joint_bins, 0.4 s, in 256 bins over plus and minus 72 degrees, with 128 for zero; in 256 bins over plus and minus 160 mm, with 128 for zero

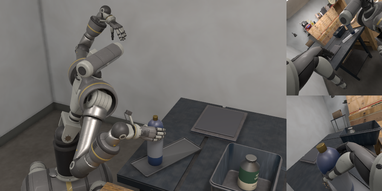R joints -6 34 89 130 102 -79 51, 392 -455 197, 57 68 -46, 77 -64 0, 77, tips 12 -7 104, 17 83 105, 3 83 106, -11 83 102, -23 76 91. L joints 127 85 -41 99 139 -104 -25, 445 363 377, 7 -19 -98, -36 91 -21, 81, tips 13 10 103, 18 -89 104, 3 -90 105, -11 -90 102, -24 -88 86. Torso joints 143. Camera -90 -1706 1049, 29 84 -45, 94 -33 -1

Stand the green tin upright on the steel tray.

123 143 148 112 139 116 131 255 128 118 123 128 138 123 129 137 123 128 138 123 127 142 119 128 128 128 128 128 128 128 255 128 128 128 128 128 128 128 128 128 128 128 128 128 128 128 128
